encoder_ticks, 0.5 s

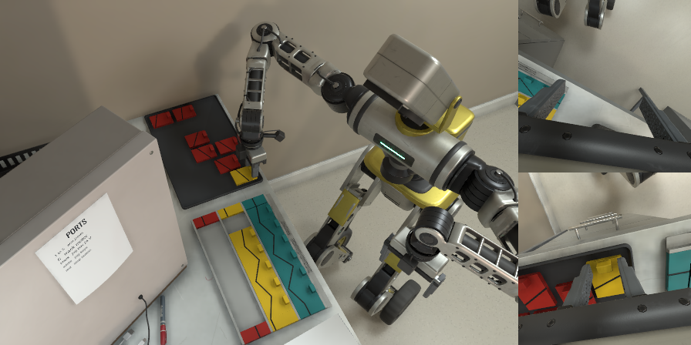R joints 57 96 -71 136 82 -78 61, 268 -347 31, 0 0 -100, 33 94 0, 38. L joints 102 60 -76 130 -70 104 -107, 309 209 197, 0 0 -100, 0 100 0, 110. Torso joints 297. Base. Camera 872 309 1176, -42 -44 -80, -72 69 1
2700,3136,1236,3597,2979,1161,2744,38,3205,2728,1180,3528,1254,3231,836,110,297,0,0,2048

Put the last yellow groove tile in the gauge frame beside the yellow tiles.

2697,3135,1234,3595,2975,1165,2744,0,3205,2728,1180,3528,1254,3231,836,110,297,0,0,2048
